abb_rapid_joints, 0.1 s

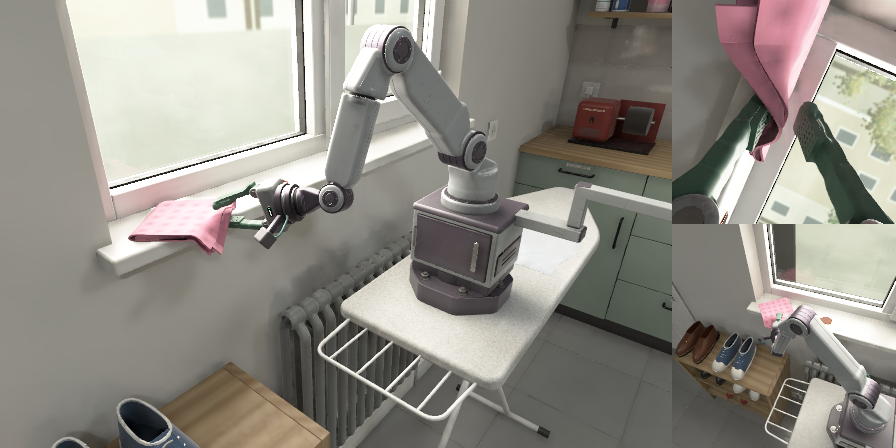R joints 11 43 118 -118 66 68, 447 -268 1153, 36 -90 -25, 17 -20 96, 19. Camera 898 375 1490, -69 -58 -43, -64 76 0
MoveAbsJ [11.2,43.4,118.0,-117.6,66.0,68.3], vmax, fine, tool0;
g_MoveTo 19.4;

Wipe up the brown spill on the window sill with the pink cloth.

g_MoveTo 0.4;
